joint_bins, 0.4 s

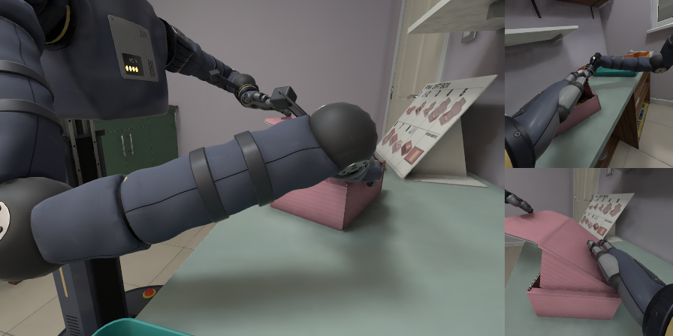R joints 31 23 -25 89 84 -69 -18, 529 -46 857, -25 57 -78, 65 70 30, 32, tips 54 101 80, 27 143 97, 4 153 102, -18 145 98, -32 104 103. L joints 45 75 -69 143 52 -18 39, 348 77 934, 1 -59 -81, -68 59 -44, 30, tips 56 -104 74, 26 -143 97, 4 -154 102, -18 -145 97, -40 -123 86. Torso joints 644. Base. Camera 496 -507 1011, -22 94 -27, 97 24 1

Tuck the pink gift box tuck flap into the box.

128 128 128 128 128 128 128 84 128 128 128 128 128 128 128 128 128 128 128 128 128 128 128 125 127 129 127 123 128 130 79 128 128 128 128 128 128 128 128 128 128 128 128 128 128 128 128 128 128 128
